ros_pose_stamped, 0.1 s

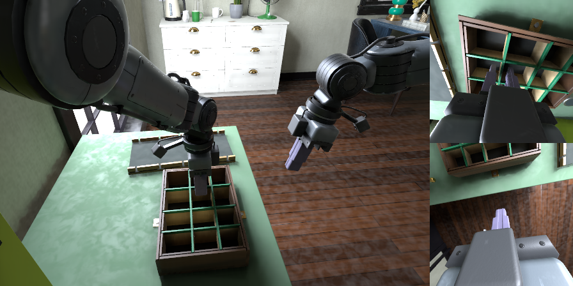R 125 29 148, 0 26 -97, 100 0 0, 0. L 171 239 60, 0 0 -100, -100 0 0, 24. Camera -300 254 518, 82 -9 -57, -11 -99 0
right_pose: {position: {x: 0.1253, y: 0.0291, z: 0.1485}, orientation: {x: -0.700, y: -0.702, z: -0.090, w: 0.092}}
right_gripper: {position: 0.0000}
left_pose: {position: {x: 0.1709, y: 0.2391, z: 0.0602}, orientation: {x: 0.708, y: -0.706, z: 0.003, w: 0.000}}
left_gripper: {position: 0.0243}

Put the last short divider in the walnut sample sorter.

right_pose: {position: {x: 0.1251, y: 0.0293, z: 0.1482}, orientation: {x: -0.701, y: -0.701, z: -0.090, w: 0.092}}
right_gripper: {position: 0.0400}
left_pose: {position: {x: 0.1705, y: 0.2400, z: 0.0877}, orientation: {x: 0.708, y: -0.706, z: 0.002, w: 0.000}}
